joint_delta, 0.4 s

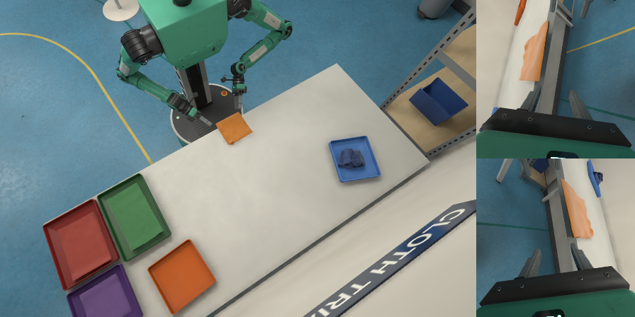R joints -36 16 -17 137 -163 40 92, 347 -110 761, 72 48 -51, 57 1 82, 61. L joints 4 49 -69 137 -30 -52 -11, 345 85 761, 73 -46 -50, -56 0 -83, 58. Torso joints 596. Base. Camera 1022 -309 2015, -31 17 -94, 52 85 -1

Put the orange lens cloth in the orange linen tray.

R464490497455553304348507 L436480520453262560574511 B500500500
